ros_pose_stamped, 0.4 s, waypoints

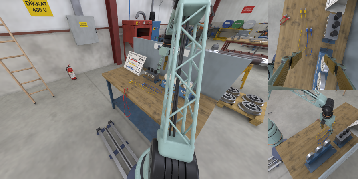R 550 -670 270, 2 1 -100, 7 -100 -1, 105. Base. Camera 45 154 716, 60 -50 -62, -65 -76 0
pose: {position: {x: 0.5505, y: -0.6703, z: 0.2696}, orientation: {x: -0.999, y: -0.036, z: -0.011, w: 0.005}}
gripper: {position: 0.1055}
base: {forward: 0.0000, left: 0.0000, turn_left: 0.000}

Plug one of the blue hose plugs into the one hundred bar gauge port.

pose: {position: {x: 0.6264, y: -0.6422, z: 0.1989}, orientation: {x: -0.997, y: -0.063, z: -0.037, w: 0.006}}
gripper: {position: 0.0367}
base: {forward: 0.0000, left: -0.0001, turn_left: 0.000}
